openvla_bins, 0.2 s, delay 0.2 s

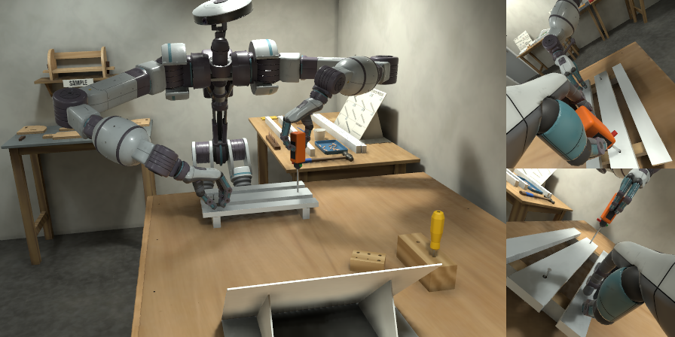R -121 115 1637, 31 87 39, 88 -41 22, 8, tips 21 44 153, 30 72 155, 6 72 155. L 157 -85 1724, 4 95 31, 94 -14 32, 34, tips 29 -29 153, 29 -86 154, 5 -82 153. Base. Camera 1496, -3 -95 -31

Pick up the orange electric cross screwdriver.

128 128 128 128 128 128 34 128 128 128 128 128 128 128 128 128 128 129 129 128 128 128 42 128 128 128 128 128 128 128 128 128 128 128 128
